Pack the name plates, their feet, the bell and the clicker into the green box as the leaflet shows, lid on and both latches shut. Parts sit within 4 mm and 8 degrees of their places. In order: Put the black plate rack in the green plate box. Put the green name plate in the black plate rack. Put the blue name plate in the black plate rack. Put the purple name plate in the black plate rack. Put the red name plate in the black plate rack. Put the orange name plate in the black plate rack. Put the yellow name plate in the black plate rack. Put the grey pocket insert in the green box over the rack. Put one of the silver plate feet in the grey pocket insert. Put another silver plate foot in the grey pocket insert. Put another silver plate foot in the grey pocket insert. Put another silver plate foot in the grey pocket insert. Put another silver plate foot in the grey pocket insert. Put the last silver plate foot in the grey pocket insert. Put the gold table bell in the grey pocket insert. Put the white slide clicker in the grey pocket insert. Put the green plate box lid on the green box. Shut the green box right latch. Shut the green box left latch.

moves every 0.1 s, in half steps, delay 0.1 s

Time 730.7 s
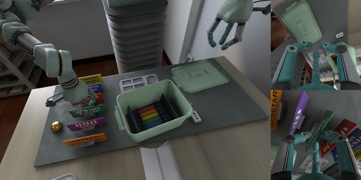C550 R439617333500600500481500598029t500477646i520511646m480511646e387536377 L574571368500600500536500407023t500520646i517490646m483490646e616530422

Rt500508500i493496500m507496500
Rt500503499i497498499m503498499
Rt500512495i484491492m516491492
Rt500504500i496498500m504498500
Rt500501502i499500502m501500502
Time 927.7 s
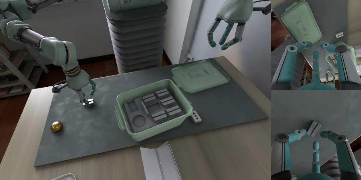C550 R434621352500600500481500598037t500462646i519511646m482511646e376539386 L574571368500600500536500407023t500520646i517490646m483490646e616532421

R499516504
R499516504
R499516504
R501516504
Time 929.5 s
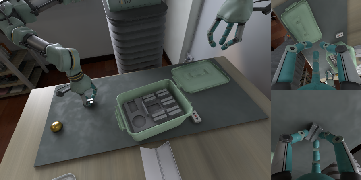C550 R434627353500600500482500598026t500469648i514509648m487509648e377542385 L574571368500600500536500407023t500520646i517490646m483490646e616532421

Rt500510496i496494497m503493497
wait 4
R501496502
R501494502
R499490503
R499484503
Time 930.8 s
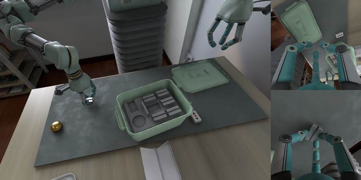C550 R434624353500600500482500598024t500469647i511508647m487508647e377541386 L574571368500600500536500407023t500520646i517490646m483490646e616532421

R515414500
R524400497
R534384494e519444481
R544376493
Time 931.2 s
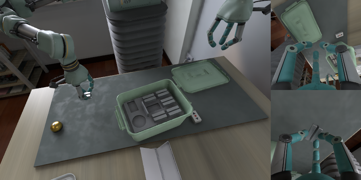C550 R435612352500600500482500598024t500469647i511508647m487508647e376535386 L574571368500600500536500407023t500520646i517490646m483490646e616532421

R567388486500498500500
R590410479498496501500
R615442471498492501500
R628466467498490501500
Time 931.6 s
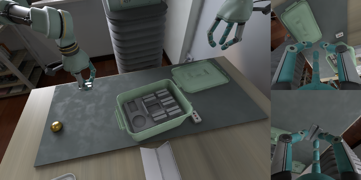C550 R445595350500600500481500598024t500469647i511508647m487508647e382527381 L574571368500600500536500407023t500520646i517490646m483490646e616532421

R638484466497490499500
R639492468497490499500
R639494468497492499500
R636492466497492499500
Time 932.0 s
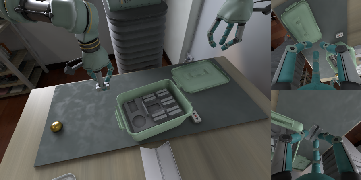C550 R465591345500600499476501597024t500469647i511508647m487508647e399524370 L574571368500600500536500407023t500520646i517490646m483490646e616532421

R636492464497492499500
R635494462497490499500
R635494462497490499500
R631494464497490497500
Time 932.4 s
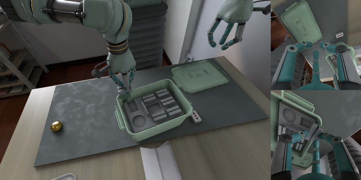C550 R487590339501600498471502596024t500469647i511508647m487508647e420524362 L574571368500600500536500407023t500520646i517490646m483490646e616532421

R616498470497492497500
R597508476497492497500
R564528484
R537544491
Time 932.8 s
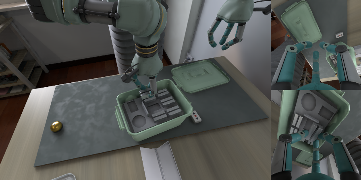C550 R507590334502600498467503594024t500469647i511508647m487508647e440525360 L574571368500600500536500407023t500520646i517490646m483490646e616532421

R515552495
R503546497
R500540500
R498532501
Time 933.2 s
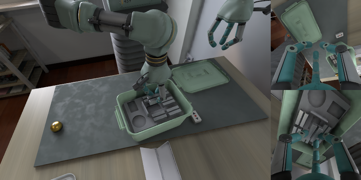C550 R512598332502600497465503594024t500469647i511508647m487508647e445530360 L574571368500600500536500407023t500520646i517490646m483490646e616532421

R499530503
R498524501
R496518501
hold
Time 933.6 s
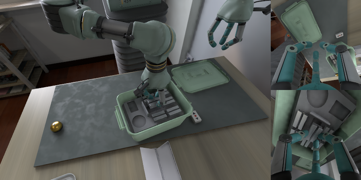C550 R512603332502600497465504594024t500469647i511508647m487508647e446533360 L574571368500600500536500407023t500520646i517490646m483490646e616532421

hold
hold
R499496503
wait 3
R496496501
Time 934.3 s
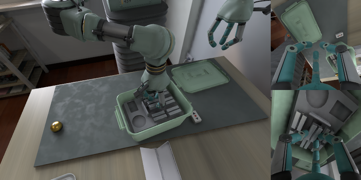C550 R512605332502600497465504594024t500469647i511508647m487508647e446534360 L574571368500600500536500407023t500520646i517490646m483490646e616532421

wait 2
R496500501498500501500
R496504499
R496506499
R495508497498500501500
R495506497
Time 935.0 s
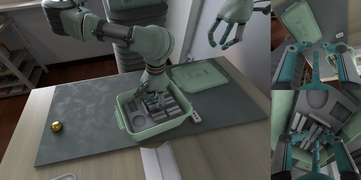C550 R511605332502600496465504594024t500469647i511508647m487508647e445534360 L574571368500600500536500407023t500520646i517490646m483490646e616532421

R496506499
R496506501
R496506501
R496506501
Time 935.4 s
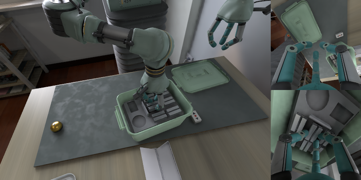C550 R511607331502600496465505594024t500469647i511508647m487508647e446535360 L574571368500600500536500407023t500520646i517490646m483490646e616532421

R497506503
hold
hold
hold
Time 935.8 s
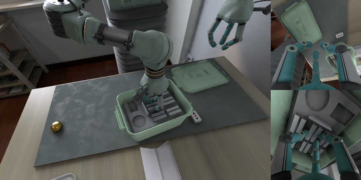C550 R511608331502600496465505594024t500469647i511508647m487508647e445536360 L574571368500600500536500407023t500520646i517490646m483490646e616532421

hold
R499498503
hold
hold
R499498503
hold
R499500503
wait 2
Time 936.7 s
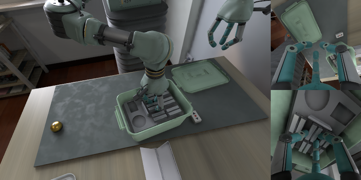C550 R511609331502600496465505594024t500469647i511508647m487508647e446536360 L574571368500600500536500407023t500520646i517490646m483490646e616532421

hold
Rt500493500i505503500m496503500
Rt500489500m495503500
Ri505503499m495503499
Rt500493500i505503500m496502500
